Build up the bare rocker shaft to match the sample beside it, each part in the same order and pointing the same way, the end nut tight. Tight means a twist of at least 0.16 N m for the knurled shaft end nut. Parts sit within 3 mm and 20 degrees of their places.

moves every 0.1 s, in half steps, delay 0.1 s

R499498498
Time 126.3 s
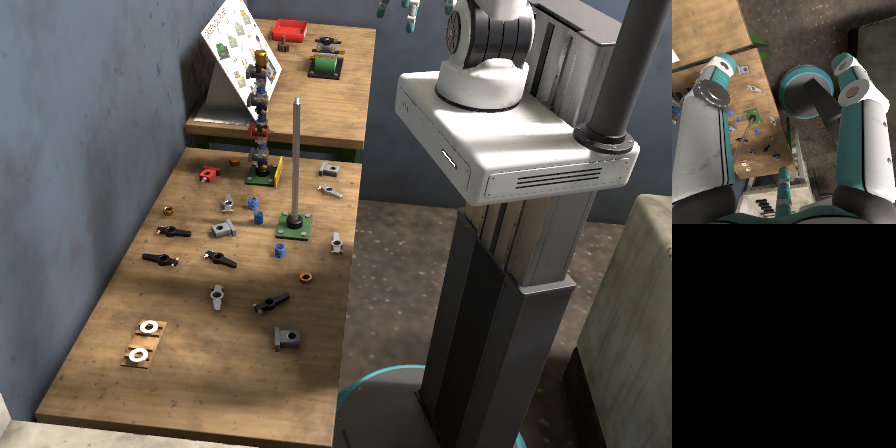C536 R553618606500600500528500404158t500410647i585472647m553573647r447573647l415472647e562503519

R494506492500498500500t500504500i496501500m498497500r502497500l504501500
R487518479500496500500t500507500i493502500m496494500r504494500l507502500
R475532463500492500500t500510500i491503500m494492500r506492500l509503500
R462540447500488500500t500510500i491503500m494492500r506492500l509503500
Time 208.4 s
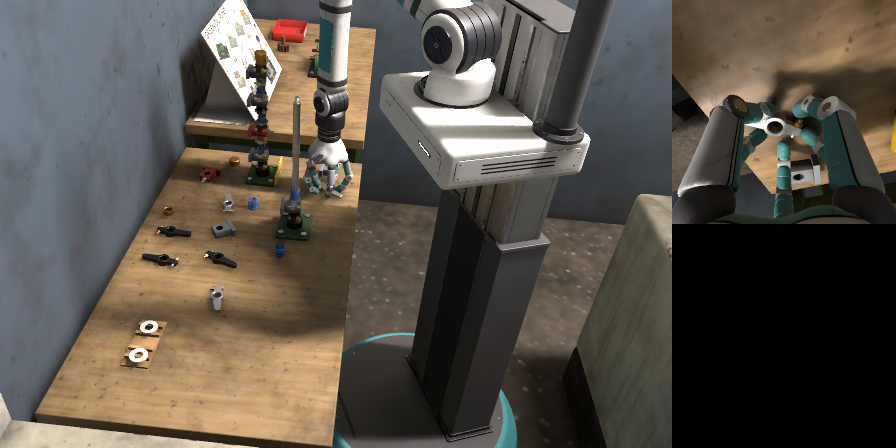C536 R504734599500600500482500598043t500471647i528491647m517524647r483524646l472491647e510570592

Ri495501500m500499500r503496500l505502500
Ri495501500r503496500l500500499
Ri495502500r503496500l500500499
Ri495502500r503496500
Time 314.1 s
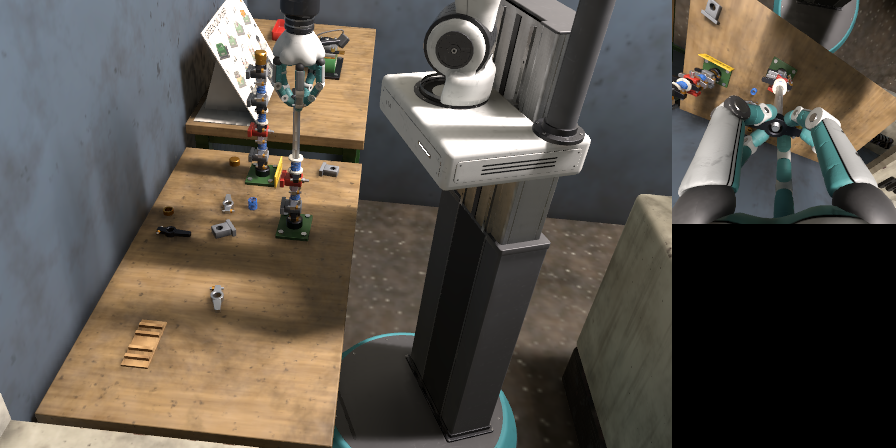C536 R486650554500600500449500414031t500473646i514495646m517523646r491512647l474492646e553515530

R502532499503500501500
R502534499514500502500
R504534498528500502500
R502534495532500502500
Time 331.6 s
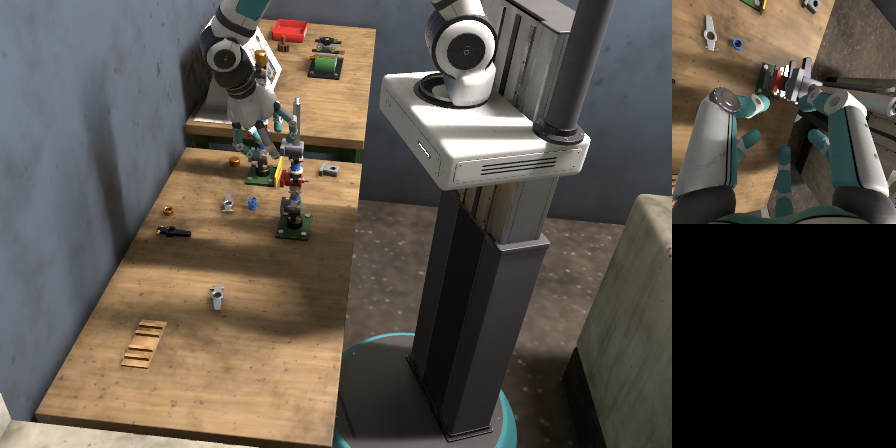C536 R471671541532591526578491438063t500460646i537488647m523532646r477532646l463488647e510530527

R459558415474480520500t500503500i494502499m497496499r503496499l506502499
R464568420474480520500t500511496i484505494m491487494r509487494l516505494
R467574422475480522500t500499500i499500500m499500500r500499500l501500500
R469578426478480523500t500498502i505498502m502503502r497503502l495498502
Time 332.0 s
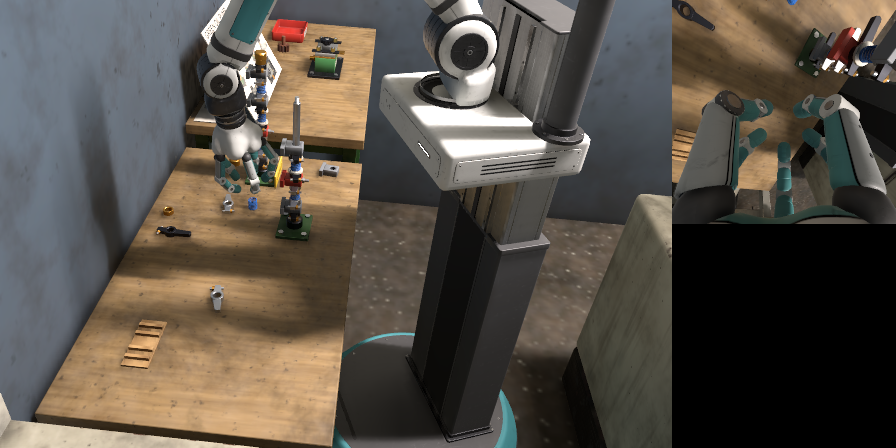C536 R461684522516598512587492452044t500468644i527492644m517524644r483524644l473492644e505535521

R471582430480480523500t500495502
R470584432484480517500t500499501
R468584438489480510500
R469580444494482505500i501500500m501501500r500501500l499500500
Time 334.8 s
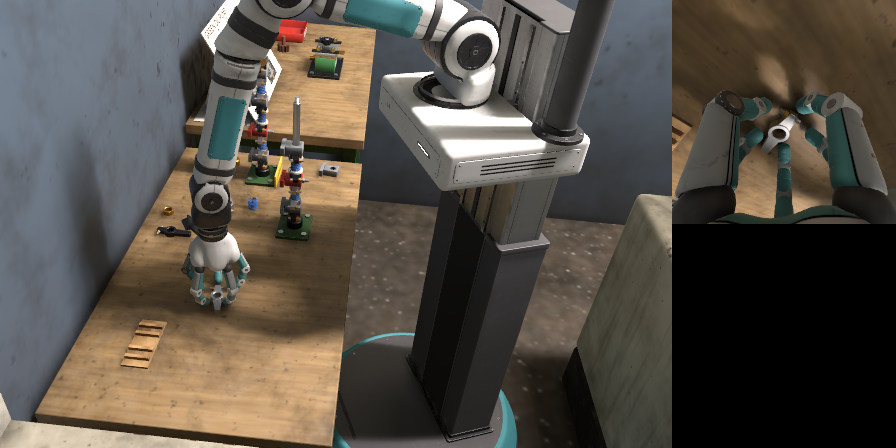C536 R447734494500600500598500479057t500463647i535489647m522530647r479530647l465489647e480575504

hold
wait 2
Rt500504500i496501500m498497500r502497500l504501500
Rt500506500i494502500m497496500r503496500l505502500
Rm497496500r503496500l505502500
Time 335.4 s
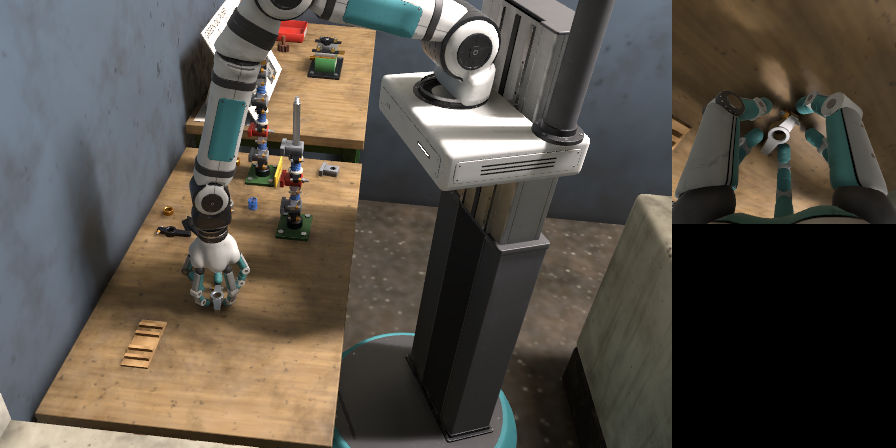C536 R447734494500600500598500479056t500464647i534489647m521529647r479529647l466489647e480575504

Rt500506500i494502500m497496500r503496500l506502500
Rt500505500i494502500m497496500r503496500l506501500
Rt500506500i494502500m497496500r503496500l506502500
Rt500506500i499500500m497496500r503496500l501500500
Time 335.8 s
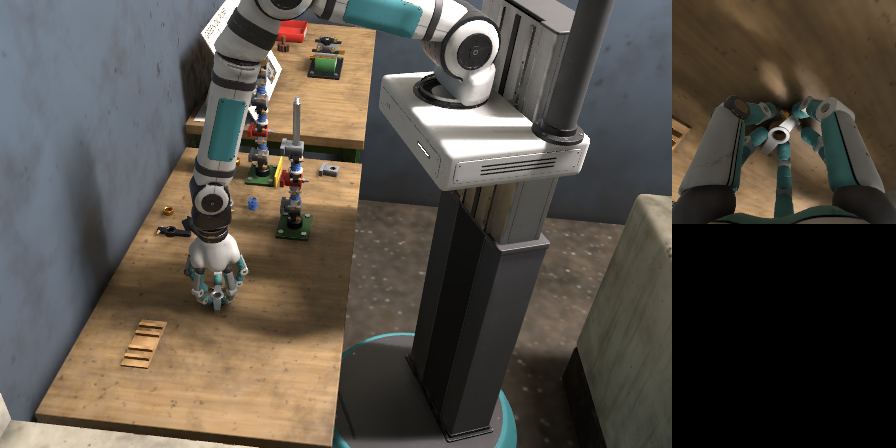C536 R447734494500600500598500479042t500472647i527491647m518524647r482524647l472491647e480575504

Rt500506500i499500499m497496500r500500499
Rt500506500m497496500r500500499
Rt500506500m497496500
Rt500506500m497495500
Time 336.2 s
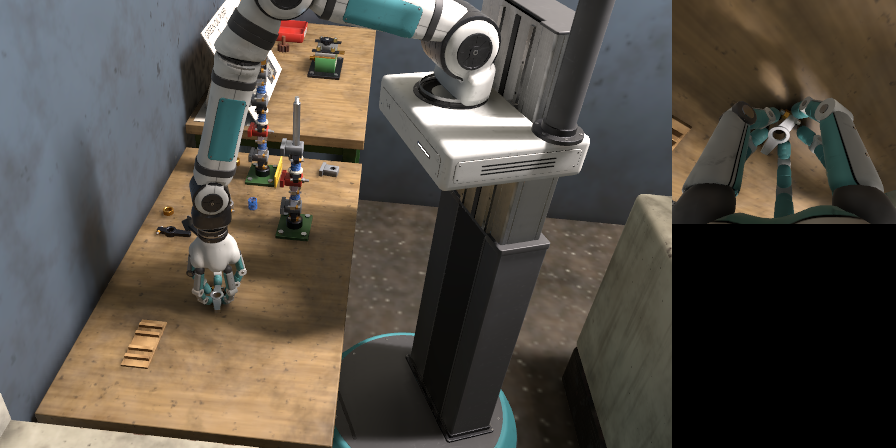C536 R447734494500600500598500479033t500479647i527491647m514520647r483524647l473491647e480575504

Rt500506500m497495500
Rt500506500m497495500
Rt500506499m496495499
Rt500501499m496495499
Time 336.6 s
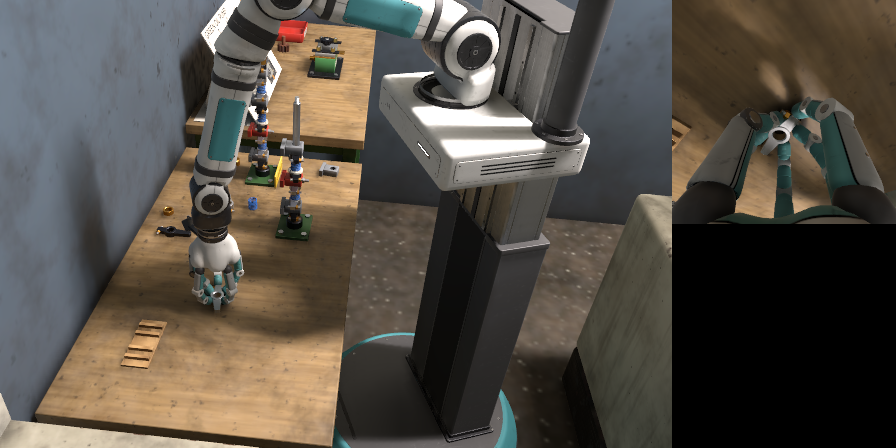C536 R447734494500600500598500479025t500486648i527492647m511515647r482524647l473491647e480575504

Rt500505497i495501498m497496497r503496498l505502498
Rt500508495i490503495m495492494r506491496l511504495
Rt500512494i485505493m492488492r509488494l515505493
Rm492488492r508488494
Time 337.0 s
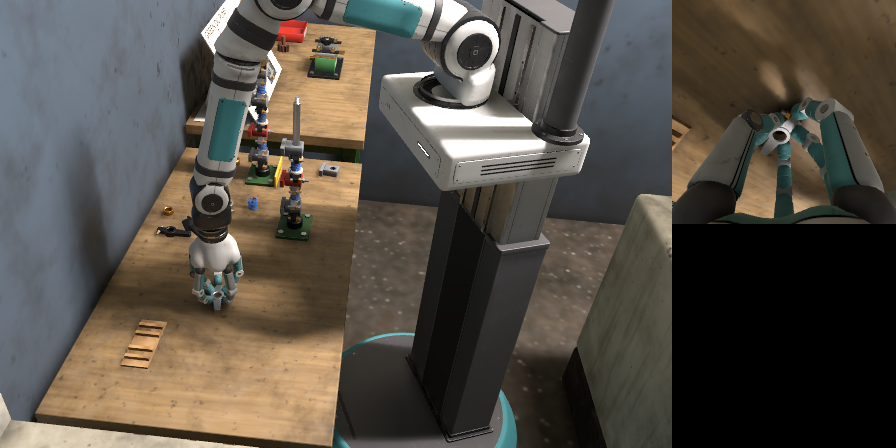C536 R447734494500600500598500479023t500487647i526492646m510513647r483524646l475491647e480575504

Rt500508496i490503496m494491494r505491496l509503496
hold
Rl508504496
hold
R501492502t500507496i491502496m495491495r504492496l507505497
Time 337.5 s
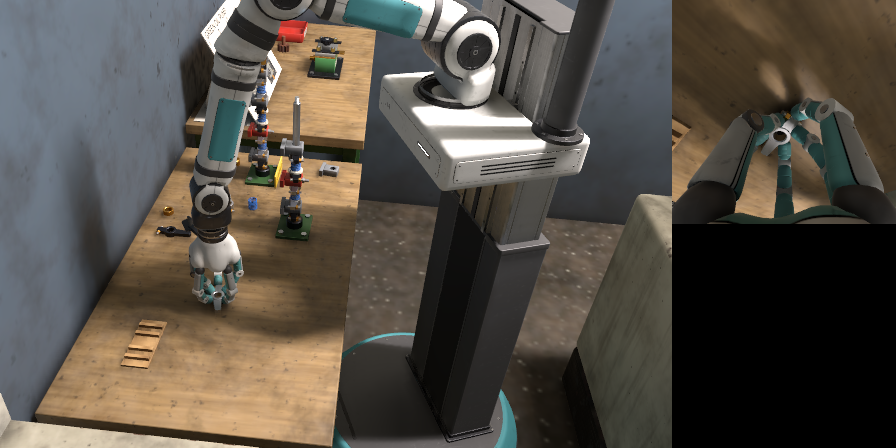C536 R447734494500600500598500479022t500488647i526492646m509514647r484524646l476491646e480575504

R501482502t500506497i492502497m496492496r504492497l506504498
R502464504500502500500l505504498
R500446509500504500500
R497424521500516500500
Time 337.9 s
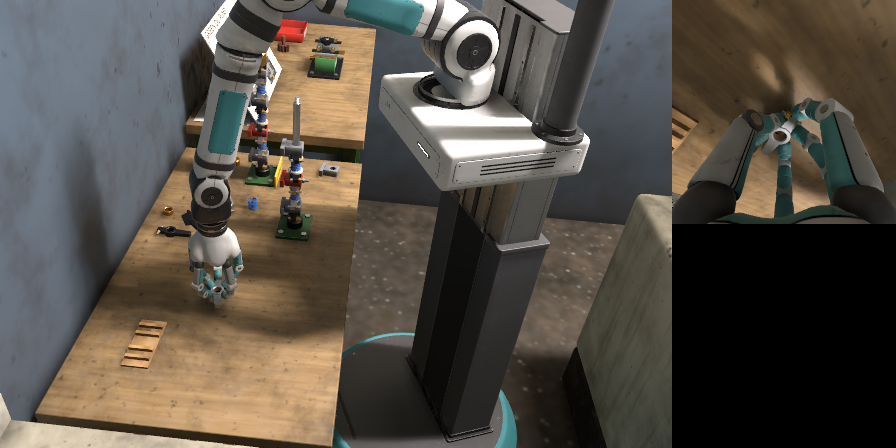C536 R447729494500600500597500478023t500487647i526492646m510514647r483524647l475491647e481572504

R498406535500536500500m496491495r505491496l507505497
R498398548499556498500t500507496i491503496m495490494r505490495l508505496
R499402555499574498500
R501406555500584500500r505490496
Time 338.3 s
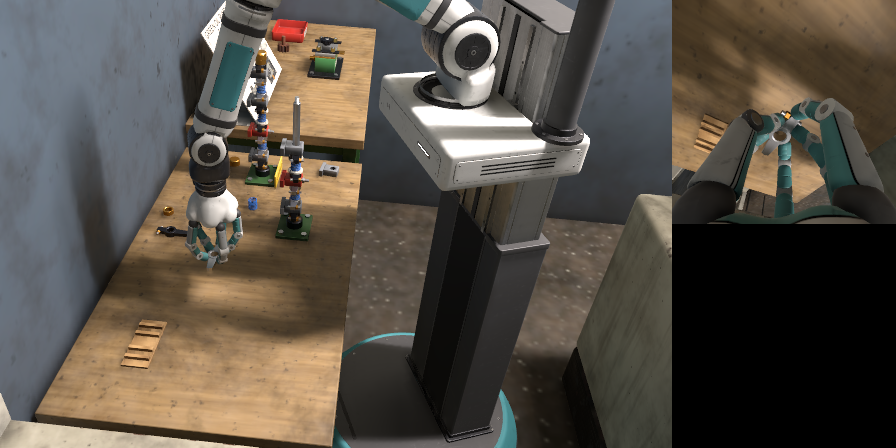C536 R446709502500600500585500448022t500487647i526492646m510513647r484524646l475492647e488556511

R506408555502586499500
R508408556501586497500l507505497
R508408559499586498500
R511408562500586500500
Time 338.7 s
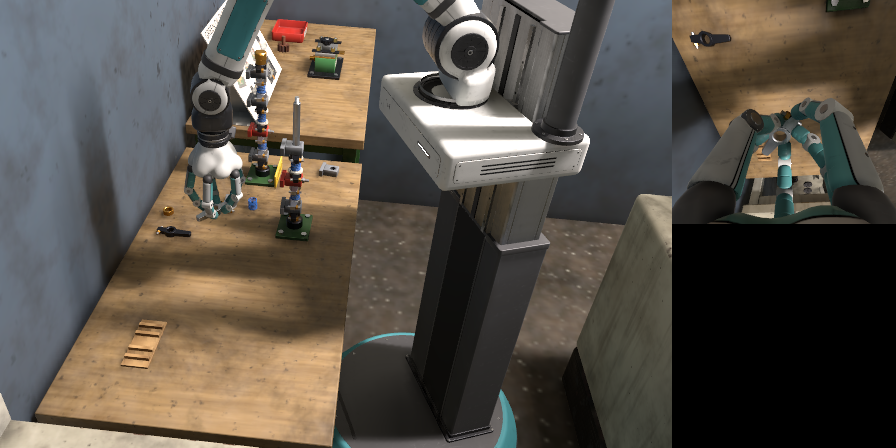C536 R448689514500600500536500407022t500488647i526492646m510513647r484524646l475492647e499541519

R516410563500586500500
R521412563502588499500
R524412564501588497500
R529414566499586498500
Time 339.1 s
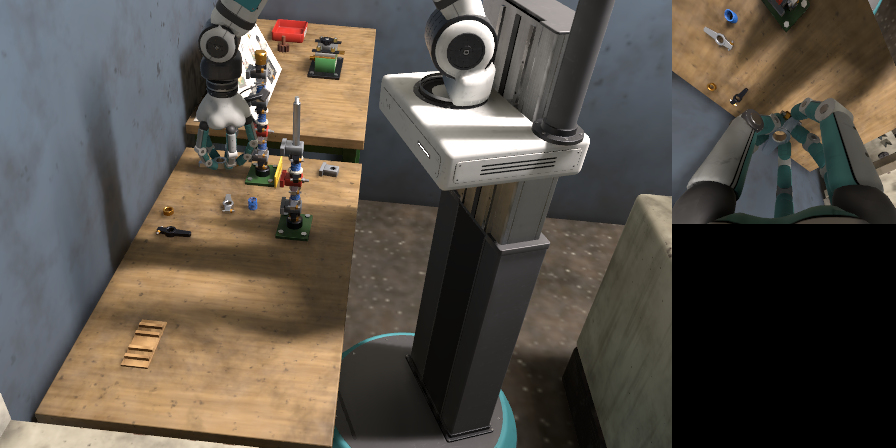C536 R451669528500600500471500404022t500487647i526492646m510513647r484524646l475492647e513528527

R536418567500586500500
R545424567502586499500
R553428565502586499500
R561434563500586500500t500507497i491504497r504490496
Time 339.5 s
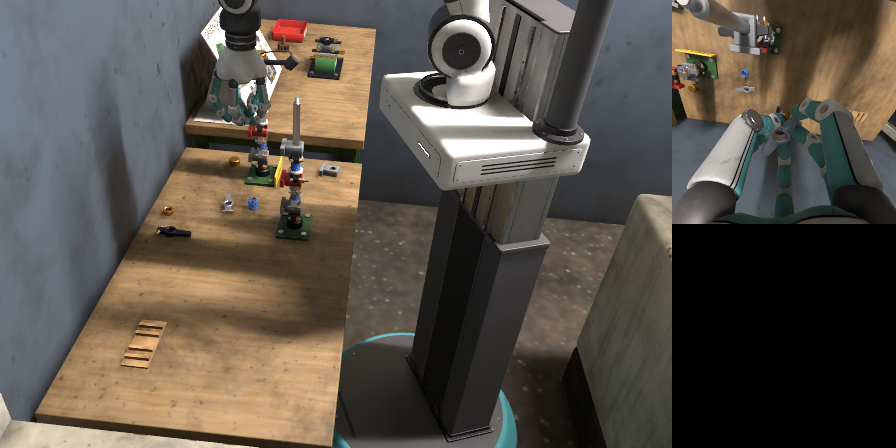C536 R460652542500600500418500442022t500488647i526492646m510513647r484524646l475492647e531520531

R573446559499586498500
R581464549501582497500
R583482534502576499500
R573498517502562499500
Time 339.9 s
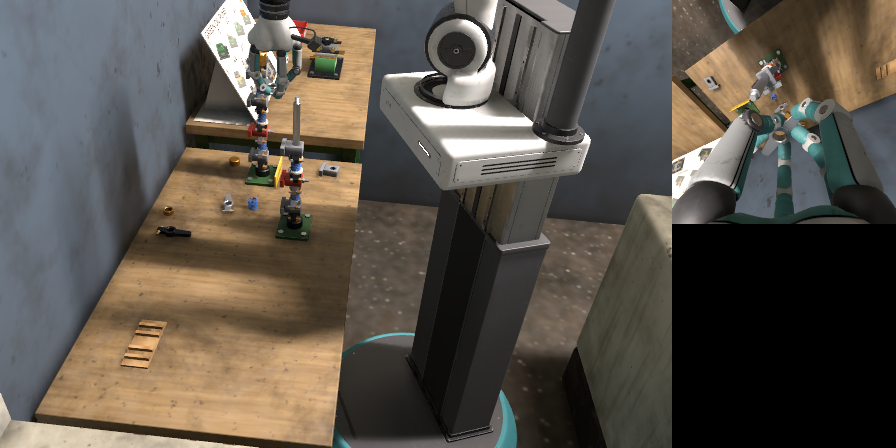C536 R476642553499600500400499502023t500487647i526492647m510513647r483524646l475492647e549515531

R554510504499546498500
R532512497499528498500i491504496m496490495l507506497
R513506495502514499500
R504502498
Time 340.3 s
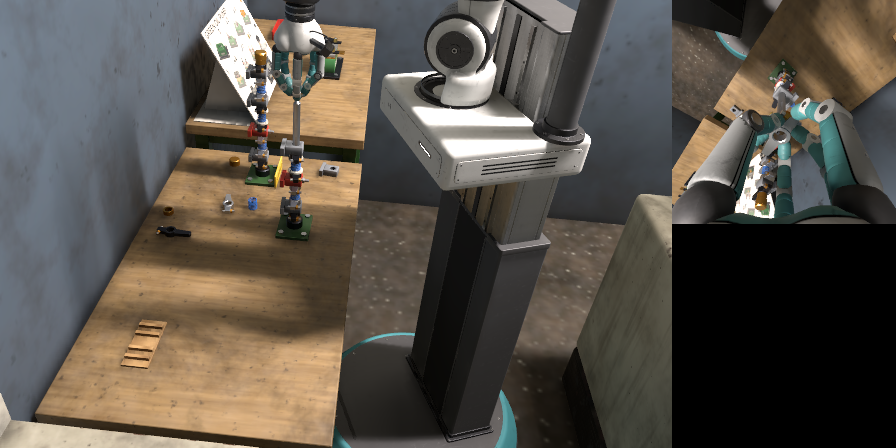C536 R486644554500600500405500532023t500487647i526492647m510513647r483524646l475492647e558515529

hold
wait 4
R500500500
Rt501507497i491505496l506507497
hold
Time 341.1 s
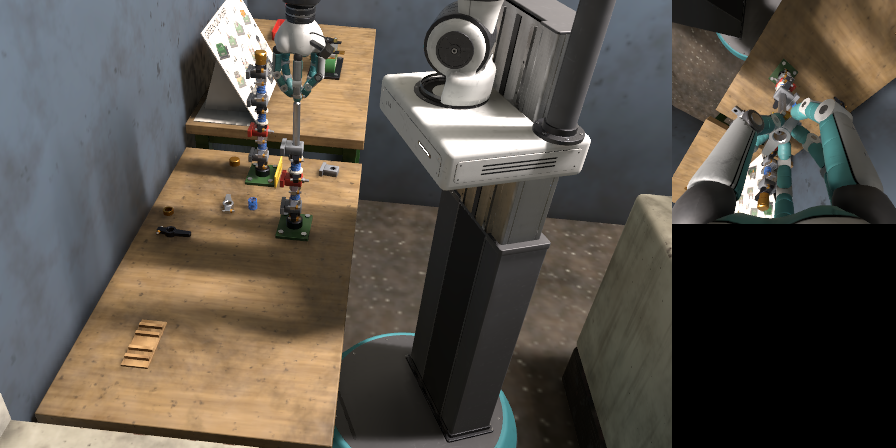C536 R486644554500600500406500533023t500488647i526492647m510513647r483524646l475492647e558515529

hold
R500500500500508500500t501506497i492504496
R498502501500516500500t501506497m496491495r503490496l505506497
R498506501500512500500t501505497
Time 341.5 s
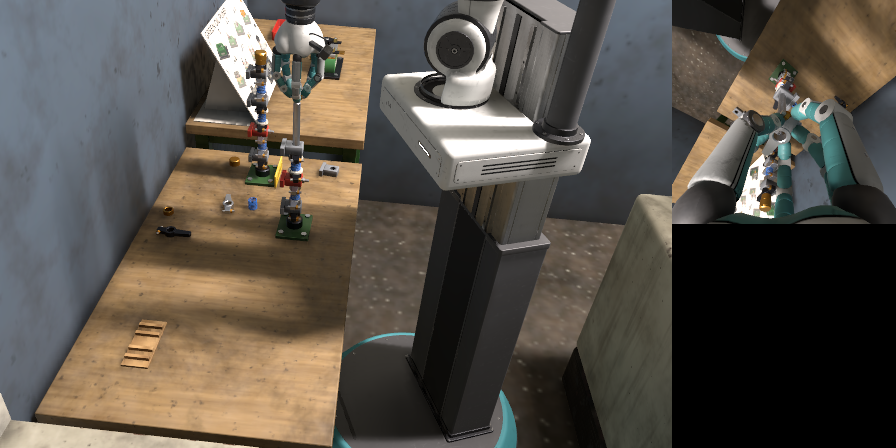C536 R486645554500600500407500537023t500488647i526493647m510513647r483524646l475492647e558515529

R500510500t501505497i493504497
R501514502t501505497r503491496
R501518502t501505498
R501518502t501505498m497492496l504505497
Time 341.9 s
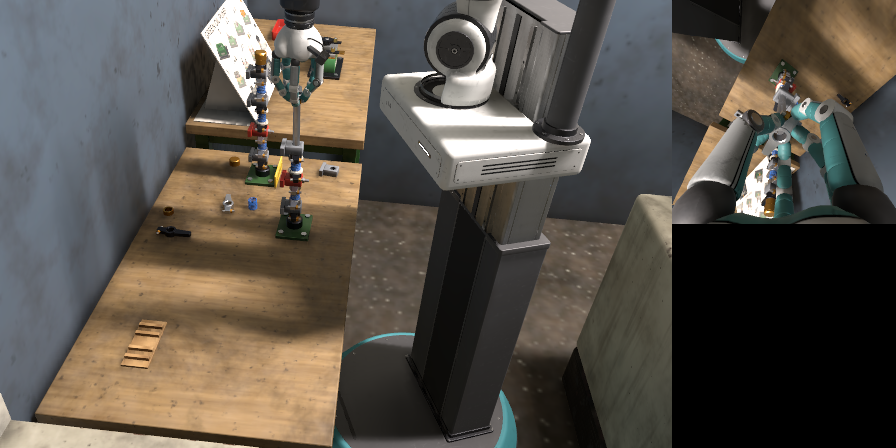C536 R486647554500600500408500540023t500488647i526493647m510514647r483524646l475492647e556515529

R501518502
R501524502
R502534499
R502536499513500498500
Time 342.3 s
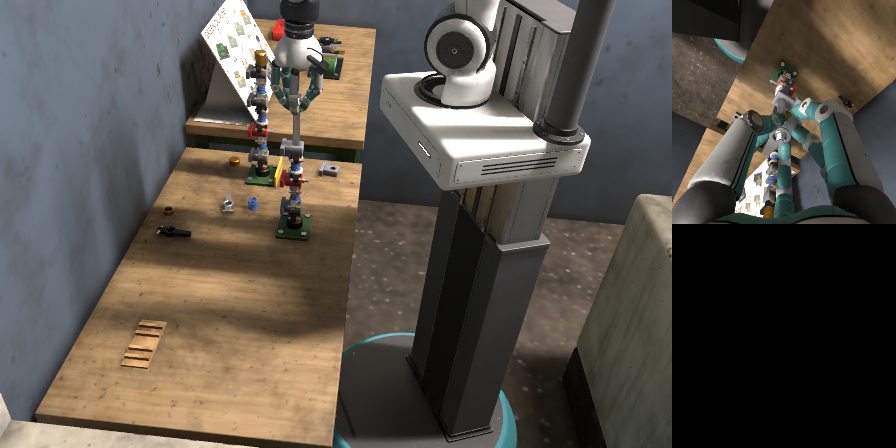C536 R486653554500600500408500540023t500488647i526493647m510514647r483524646l475492646e552515531

R503536496525500496500
R502536495529500496500
R500538496529500496500
R500542496531500495500
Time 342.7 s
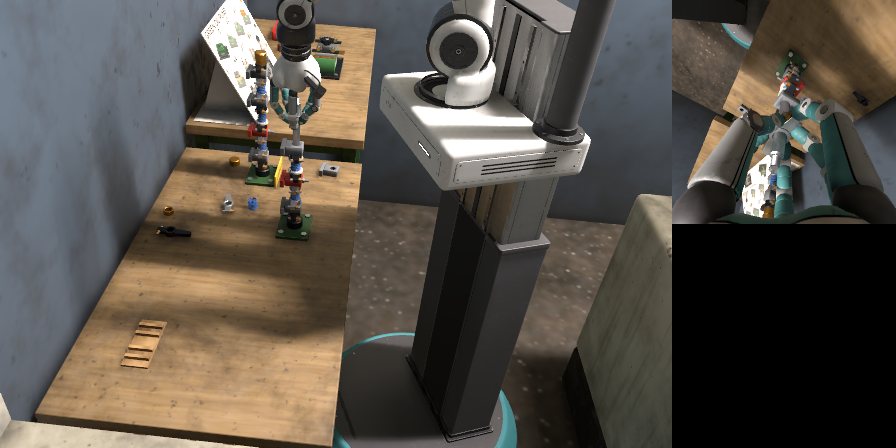C536 R486660553503598518408495540023t500488647i526493646m510514647r483524646l475492646e544516531

R500546496531500495500
R500546496531500495500t501504497i493501497r504491497l505505498
R500544496528500497500
R499532498518500500500
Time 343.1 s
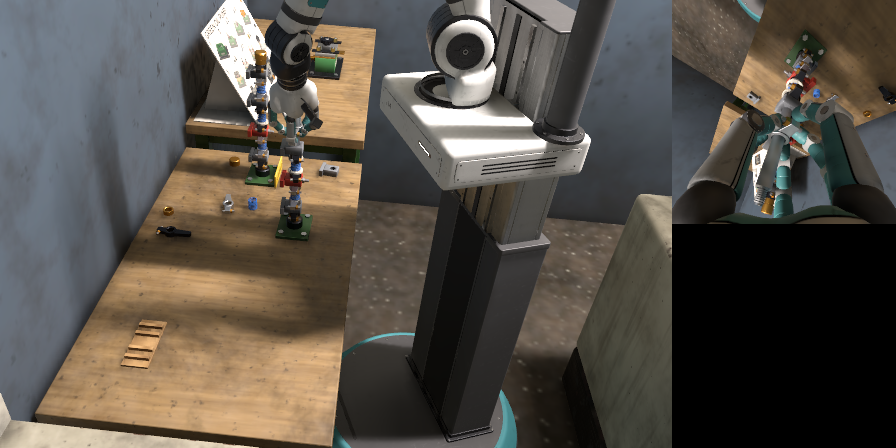C536 R485669553506592539408490538023t500488646i525495646m509514647r481525647l474492647e530520529

R500520500t501504499i495500499m497491496r506492497
R500512500
R501510502t500503499i498500499m497494497r505494497l505505498
Rt500501499i500500499m499498499r501498499l502501499
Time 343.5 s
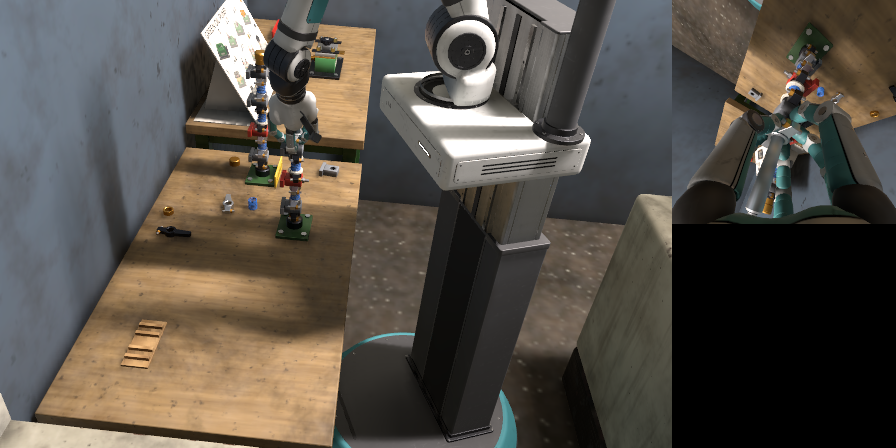C536 R485672553506590544408488538024t500488647i523494646m510514647r481525647l474492647e523523527

R500500500t500500499i501500499m500501500r499500500l499500500
Rt500499499r499500500l499500500
R501500502i501500500r499500500l499500500
Rt500499500m501500500r499501500l499500500
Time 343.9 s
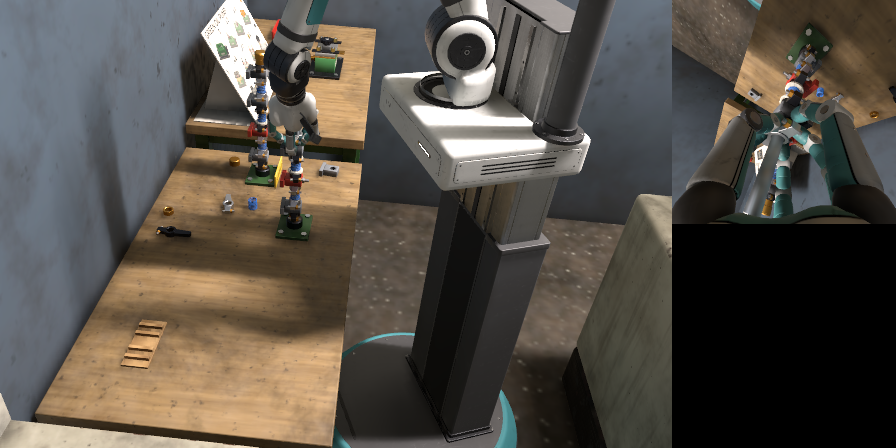C536 R485673553506590544408488537027t500487646i524494645m510516647r480526647l472491647e522523527

Rt500497500i503499500m502502499r498502500l497500500
R503498501t500490500i507497501m506507499r497505500l494498500
Rt500483500i511495501m508509500r495508500l491497500
Rt500483500i514494501m508510500r494509500l490497500
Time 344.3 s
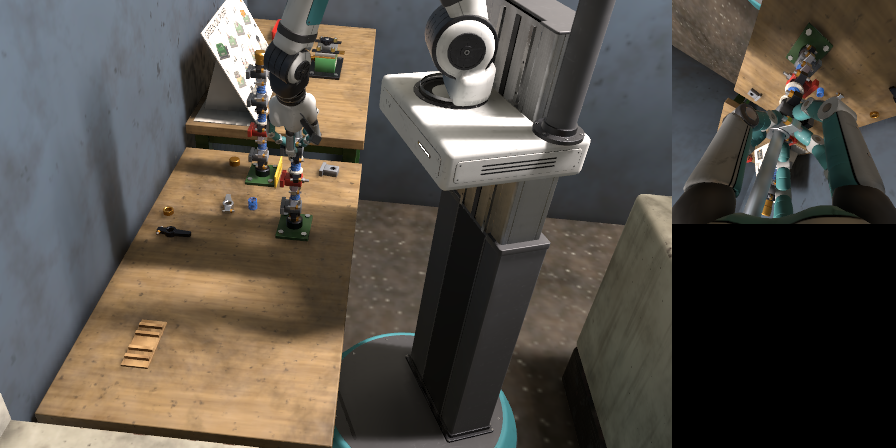C536 R485673553506590544408488537037t500480646i529492646m514520646r478529647l468490647e522524527

Rt500487500i514494500m506508500r495508499l491497499
R500498500i507497500l495498499
R501490497i501499500m502503500r500502500l498499500
R500480491i497501500r501500500l501500500
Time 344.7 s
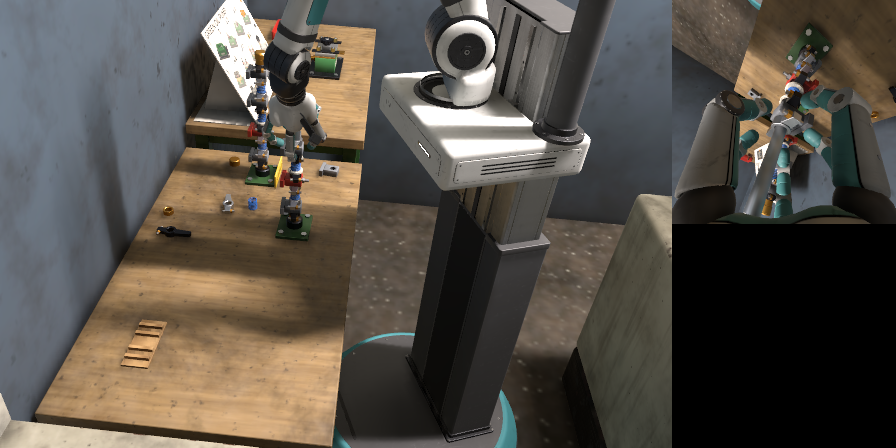C536 R485673553506590544408488537062t500464646i542486646m521529646r473537646l459487646e522523527

R499466485i496501500r501498500l502501500
R496454479r502498500l503501500
R491440469498504501500i497501500r502497500l503501500
R481432458493506504500t500501500i499500500m499499500r501499500l501500500
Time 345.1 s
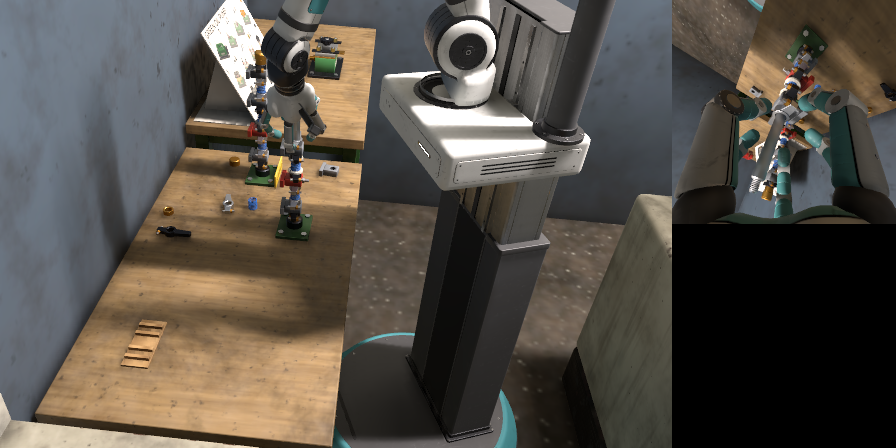C536 R484665549506590544408487538062t500463646i539487646m521529646r474536647l461487646e529520525

R456444453488512506500t500504500i497501500m497496500r502497500l503501500
R428470456482518509500t500504500i494502500r504495500l506502500
R413520479478522509500t500504500i491503500m497496500r506492500l509503500
R411564507476522510500t500504500i491503500m497496500r506491500l506502500
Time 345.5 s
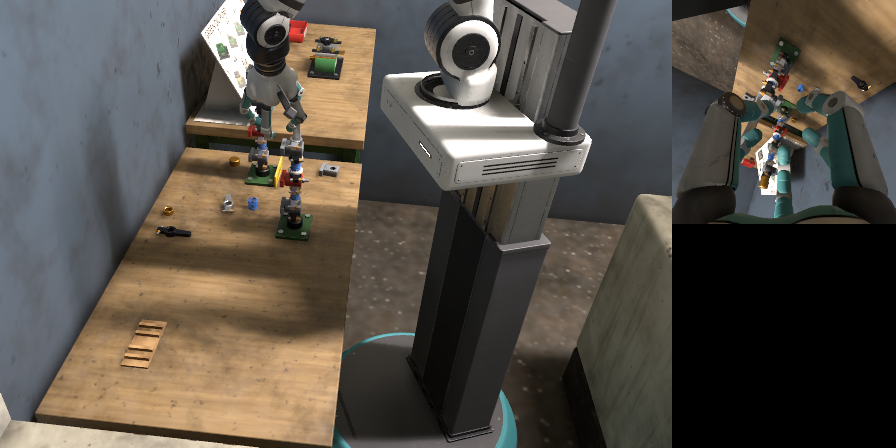C536 R473656539504594534414487548053t500467646i534489646m519526646r477532647l466489647e536518525

R426588531478522509500t500504500i496501500r503496500l505502500
R444594544478522509500t500503500i497501500r503496500l504501500
R460598554476522510500t500502500i496501499m497496499r503496499l504502499
R471598562478522509500t500509496i486505494m491488494r509488494l514505494
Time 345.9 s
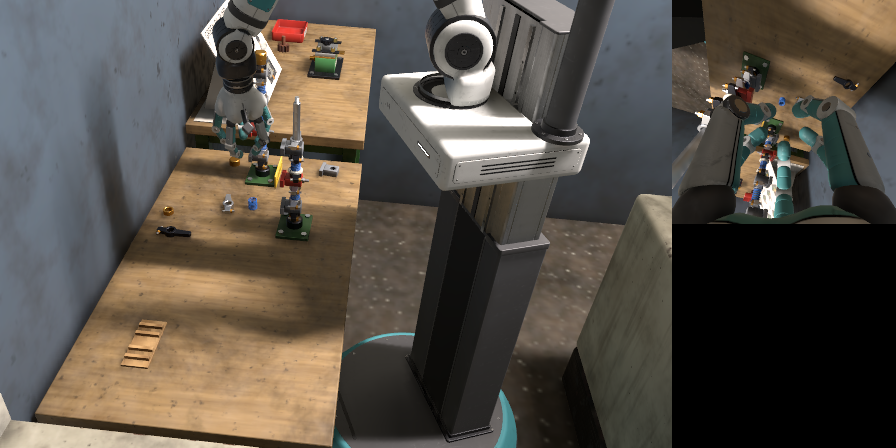C536 R457675544504599517424492564042t500471646i528491646m517523646r482525647l472491647e515527529

R483600569477524507500t500501500i499500500m500501500r501498500l501500500
R490600573479524506500t500498501i503499502m503504502
R498598575489524505500l494498503
R507592575497522504500
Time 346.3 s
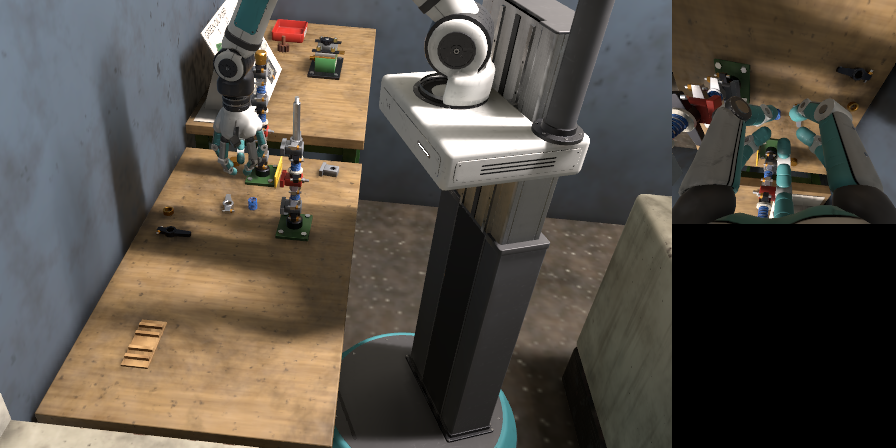C536 R453697559501600500437500578036t500473646i525492646m515521646r485521646l475492646e499541544

R515582569499520503500
R519572560501518502500
R520552544503514501500
R519532529500510500500
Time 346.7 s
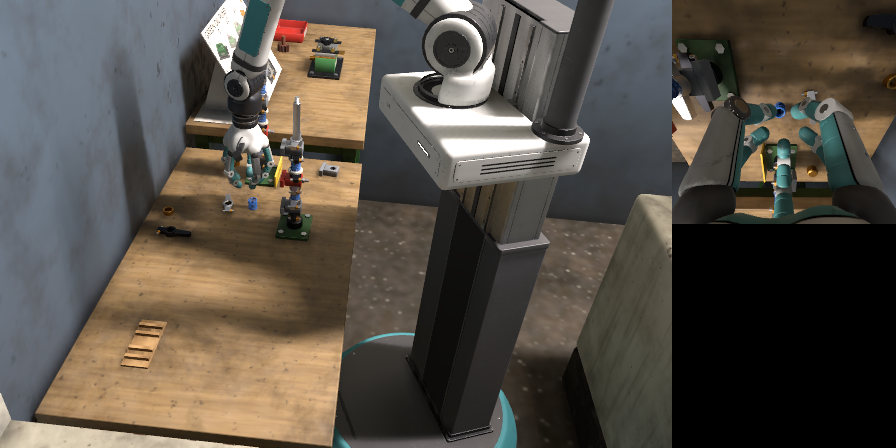C536 R456714573500600500449500586039t500472646i526491647m516523647r484522646l474491647e492556557

R510514515500506500500
R508506507
hold
hold
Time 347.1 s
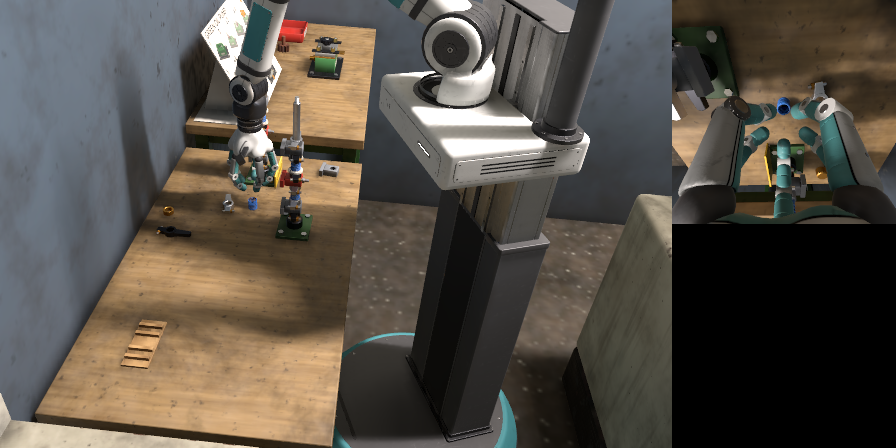C536 R458717576500600500452501588039t500472646i526491647m516523647r484522646l474491647e491560560

hold
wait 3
R504496498
hold
R502498499
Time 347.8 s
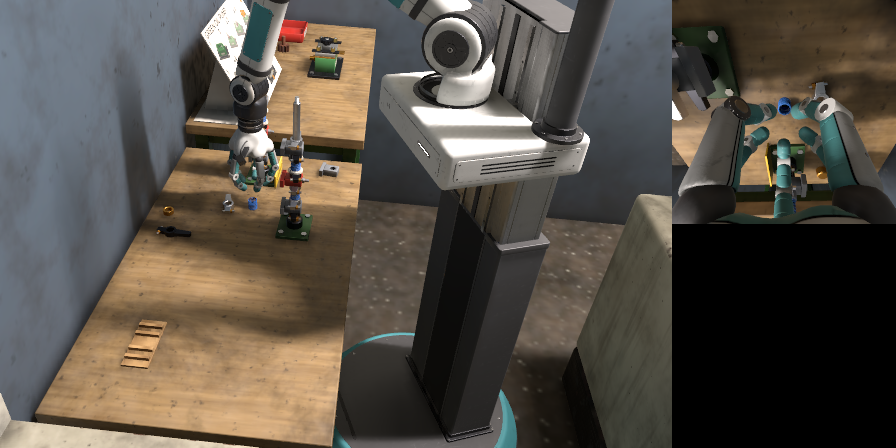C536 R458717576500600500452500588039t500472646i526491647m516523647r484522646l474491647e491559560

hold
R502502499
R502520499
R500538500
R501548502
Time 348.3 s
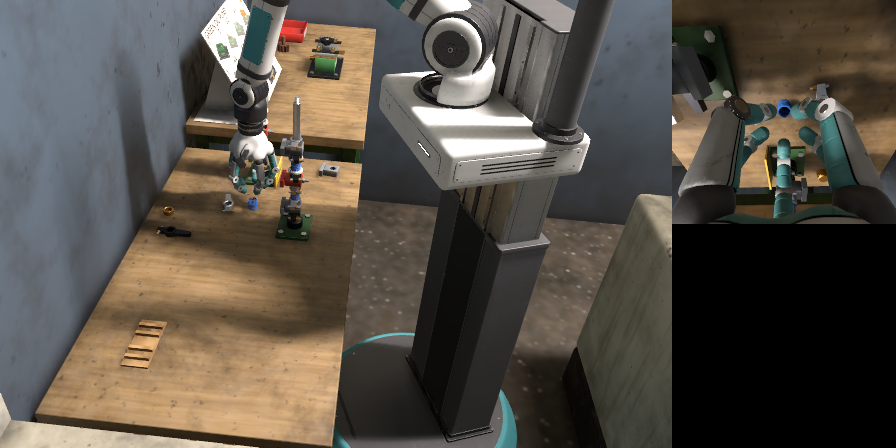C536 R458720576501600500452501588039t500472646i526491647m516523647r484522646l474491647e490561561

R501548502
R504542498
R504532498
R502520499
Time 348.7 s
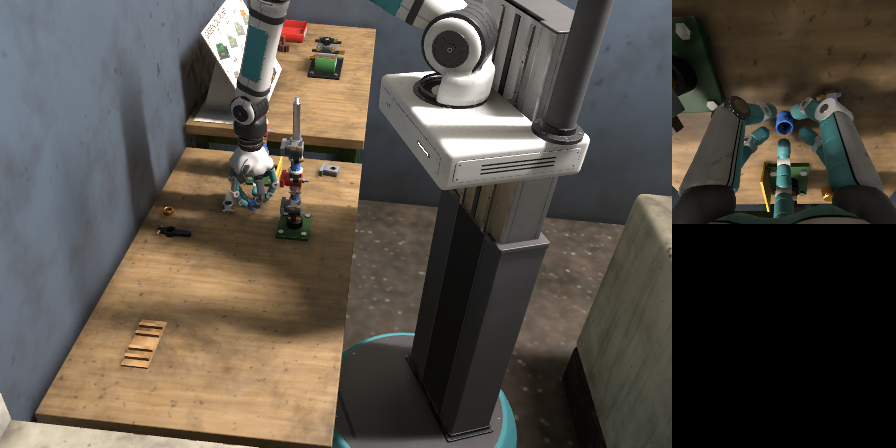C536 R458730576501600500452501588039t500472646i526491647m516523647r484522646l474491647e486570562

R502512499
R502504499
hold
hold
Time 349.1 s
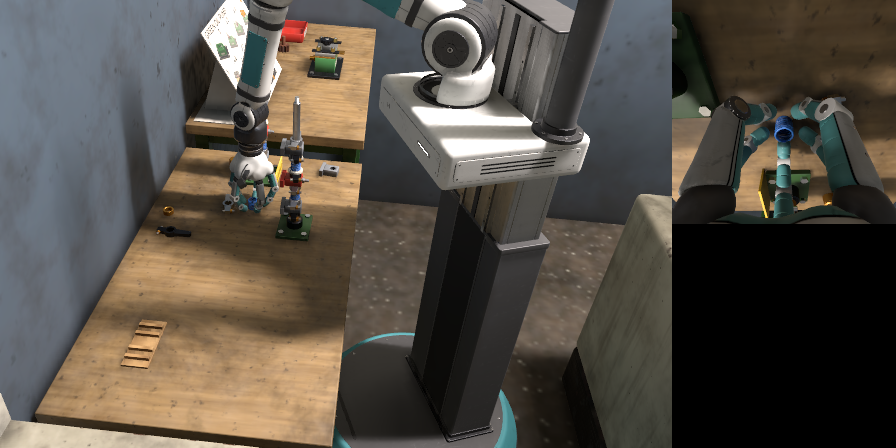C536 R458733576500600500452500588039t500472646i526491647m516523647r484522646l474491647e485573563

Rt500503500i496501500m498497500r502498500l503501500
Rt500505500i495502500m497495500r503497500l505502500
Ri495502500m497495500r503496500
Rt500505500i495502500m496495500r503496500l505502500
Rt500504500i495502500m496495500r503496500l505501500
Rt500504500i495502500m496495500r503496500l505501500
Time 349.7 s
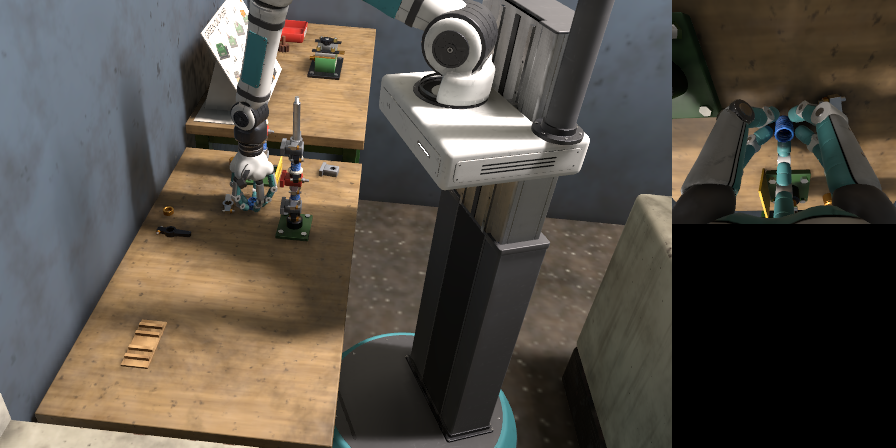C536 R458733576500600500452500588028t500478646i521493647m513518647r487518647l479493647e485573563

Rt500505500i494502500m496495499r503496500l505502500
Rt500505500i494502500r503496500l505502500
Rt500501500i498501499r501499500l502501499
Rt500503498i493502496m495493496r503495497l507502496
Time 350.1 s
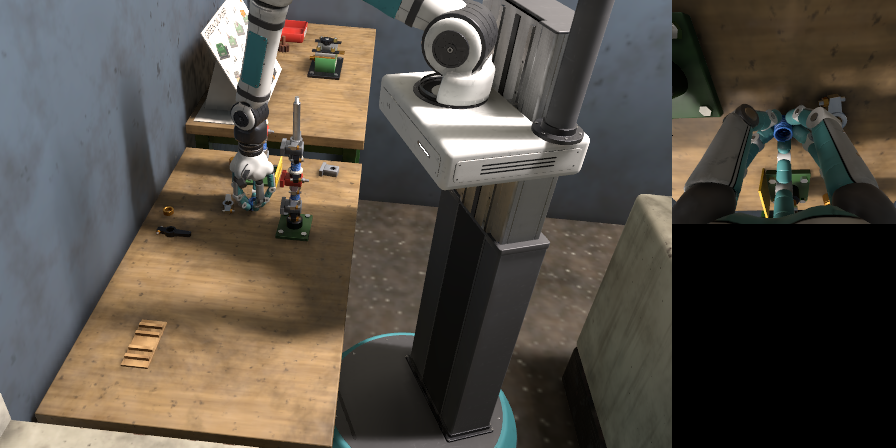C536 R458733576500600500452500588019t500482647i516495648m510514648r489515648l482494648e485573563

Rt500506496i489503493m492489493r506491494l512503493
Rt500508495i487504492m491488492r508489492l514504492
Rr508490493
hold
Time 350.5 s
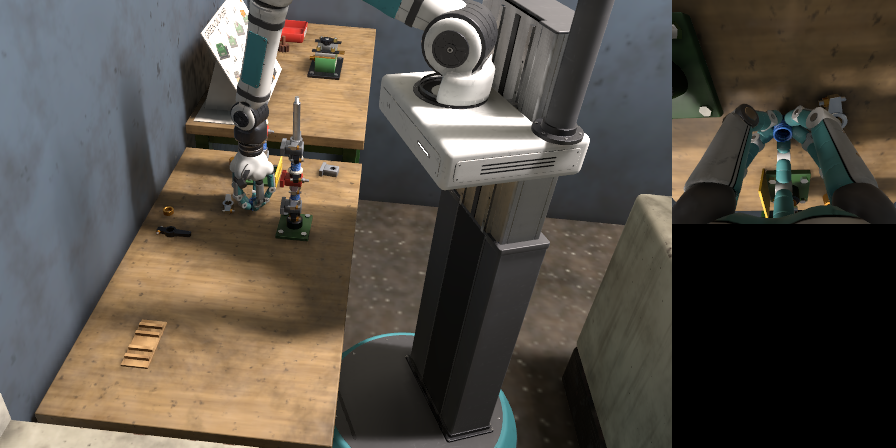C536 R458733576500600500452500588017t500482646i515495647m509513647r490513646l483494647e485573563

Rr507491494
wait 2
R502486499i489504493m493490493r507492494l512504493
R502472499t500506497i490503494m493491494l511504494
R503450496i490503495r507493495
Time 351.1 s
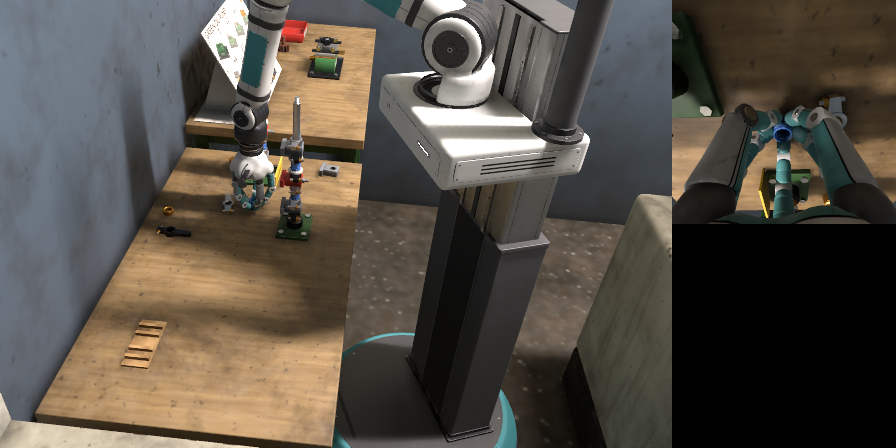C536 R458732576500600500452500588017t500483646i515495646m510513647r490514646l483494647e486572563

R502428495500502500500r506493495
R499406485i491503495l511503494
R497392472500504500500m493492495
R500388464500506500500r506493496
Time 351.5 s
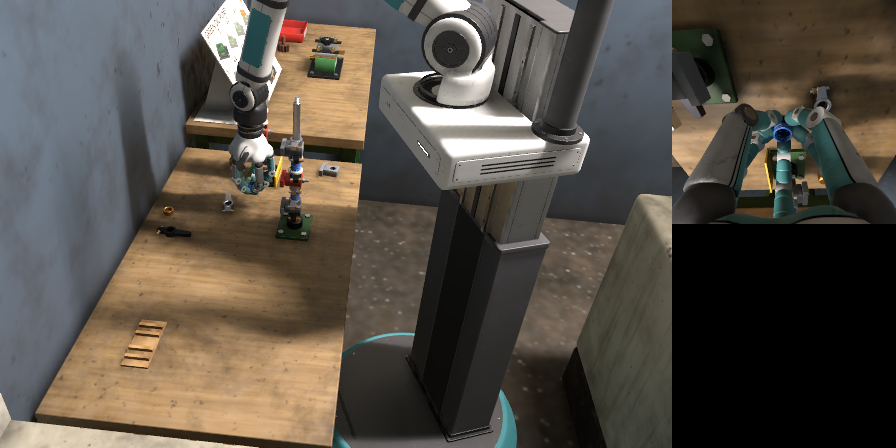C536 R457717574500600500453500588017t500482646i515495647m510513647r490514646l483494647e491559559

R505388462
R505390462500504500500l510503495
R505390462500506500500
R505390462499506498500
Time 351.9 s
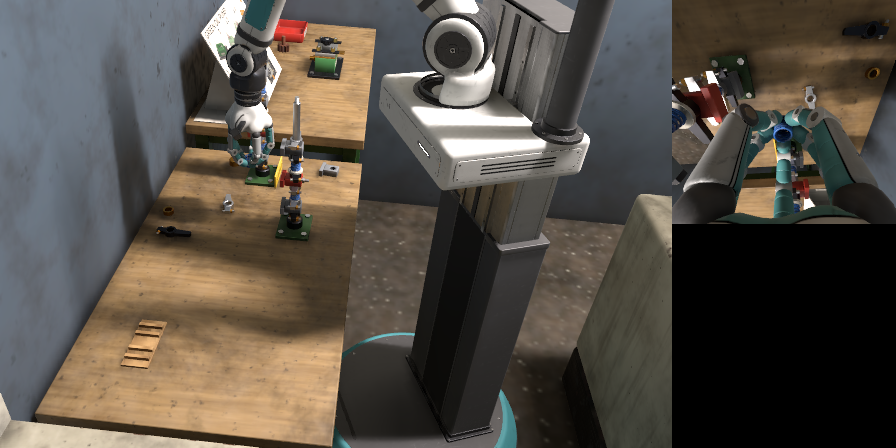C536 R457693566499600500456499590018t500482646i515495646m510513647r490514646l483494647e502540549

R507390461499506498500
R513392460
R521394458499504498500
R532394461499506498500
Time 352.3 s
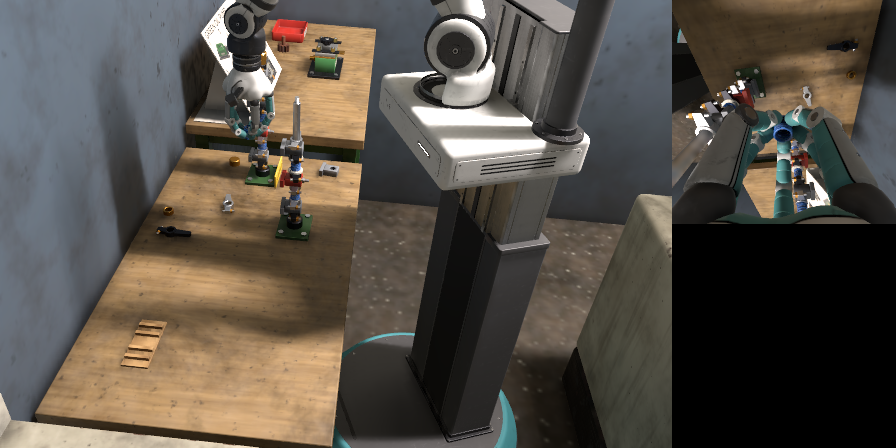C536 R459669557500600501460499592018t500482646i515495646m510513647r490514647l483494647e519526540

R539394467497506499500
R554402477498506501500
R569416490499506498500
R579450509499504498500
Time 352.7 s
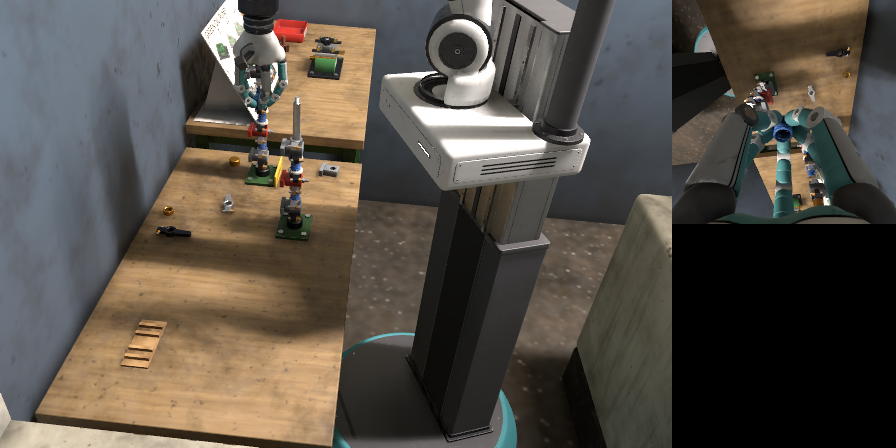C536 R468647550499600500464499593018t500482646i515495646m510513647r490514647l483494647e542517532

R577484528499504498500
R557506534
R533514530499502498500
R516514519t500505498i492504496r506493495
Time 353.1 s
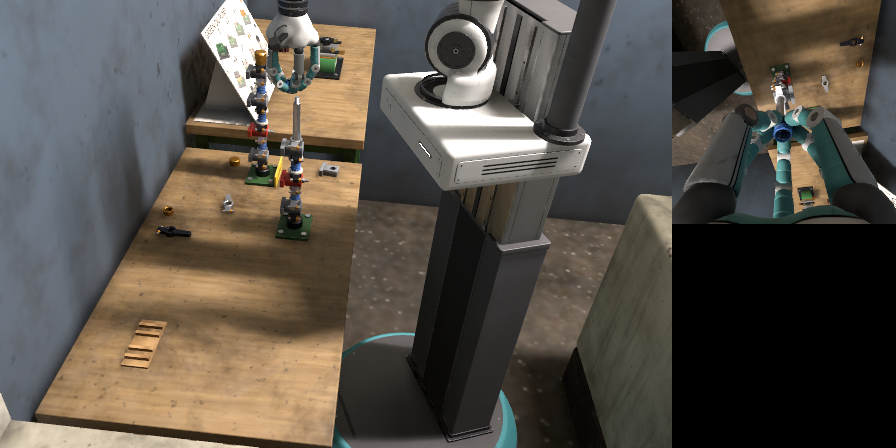C536 R483641554499600500466500594018t500482646i515495646m510513647r490514647l483494647e558515528

R507508510
R502502504502500499500
R501500502
hold
